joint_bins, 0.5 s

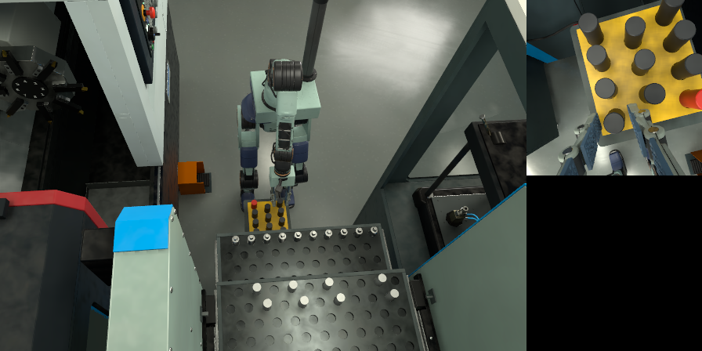R joints 10 37 4 138 7 -10 -12, 410 -40 60, 26 -1 -97, -5 -100 0, 40. Torso joints 420. Base. Camera 1144 -276 1723, -46 10 -88, 13 99 4

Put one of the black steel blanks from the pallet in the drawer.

128 128 128 128 128 128 128 25 128 128 128 128
